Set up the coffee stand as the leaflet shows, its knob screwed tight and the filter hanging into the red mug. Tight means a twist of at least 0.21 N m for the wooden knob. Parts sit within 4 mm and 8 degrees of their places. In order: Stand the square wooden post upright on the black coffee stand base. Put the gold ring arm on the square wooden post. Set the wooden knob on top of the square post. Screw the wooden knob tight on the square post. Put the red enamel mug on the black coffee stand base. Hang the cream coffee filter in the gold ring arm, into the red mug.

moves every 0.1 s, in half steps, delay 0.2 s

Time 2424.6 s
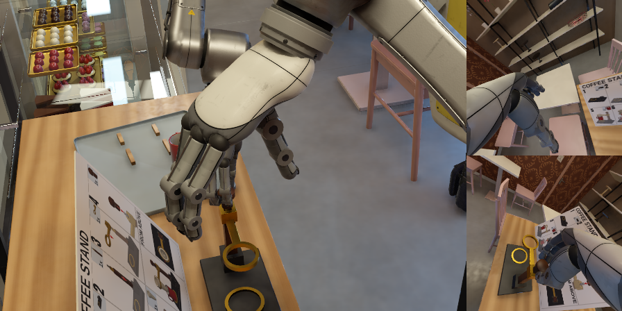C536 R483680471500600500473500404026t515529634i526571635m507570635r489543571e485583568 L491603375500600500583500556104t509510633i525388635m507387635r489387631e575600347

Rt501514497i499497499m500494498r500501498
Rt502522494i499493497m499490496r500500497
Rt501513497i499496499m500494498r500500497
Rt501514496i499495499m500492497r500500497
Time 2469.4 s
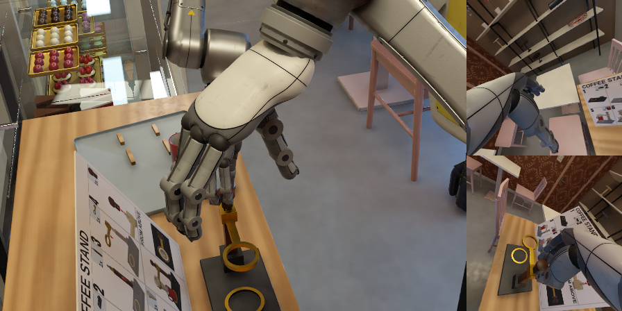C536 R483680471500600500473500404024t515529634i526569636m506570635r489543565e485583568 L491603374500600500583500556104t509510633i525388635m507387635r489387631e575600347

Ri500502500m500502500
Rt499496500i500505500m500505500
Ri500504500m500504500
Rt500498500i500504500r500500502
Ri500503500m500501500r500500503
Rm500501500r500500504
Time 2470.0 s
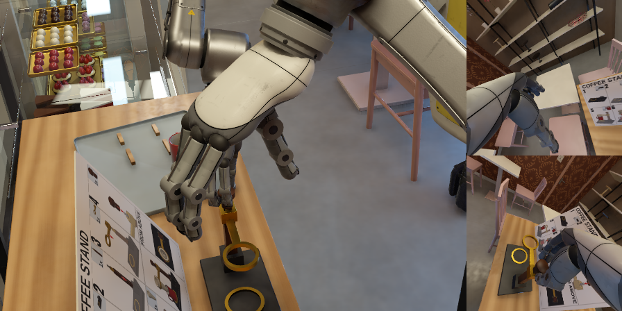C536 R483680471500600500473500404033t515526634i526574636m507575635r489543566e485583568 L491603374500600500583500556104t509510633i525388635m507387635r489387631e575600347

Rr500500503
Rt500499500r500500502
hold
Rt500502501i500495500m500497501r500500501
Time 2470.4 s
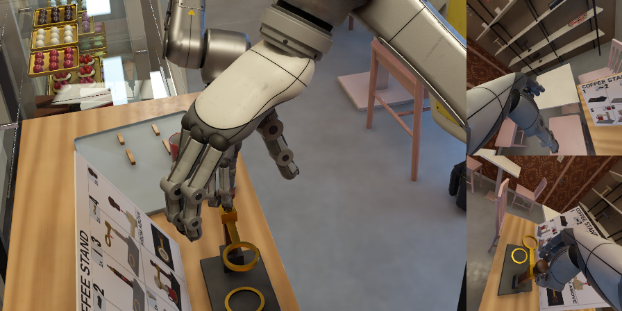C536 R483680471500600500473500404035t514525634i526577636m506576635r489543570e485583568 L491603374500600500583500556104t509510633i525388635m507387635r489387631e575600347

Rt501504501i500494500m500496501
Ri500493499m500495500
Rt501505500m500495500
Rt500504499m500497499
Rt501511497i499495499m500495498r500501498
